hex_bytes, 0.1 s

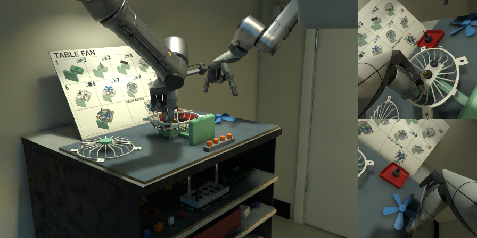R 137 233 1296, 0 100 0, -73 0 68, 73, tips 9 -10 133, 16 112 134, 7 47 80, -11 44 71. L -42 285 1096, -1 100 0, 38 0 -93, 7, tips 16 -33 134, 17 -64 135, 7 -48 74, -11 -44 65. Camera 346, 0 25 97, 100 2 0

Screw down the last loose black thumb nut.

7FC8028038008008004A28008008008008008008008008008008008007F980380580B7F1854FFF800800800800800800800800800800800800
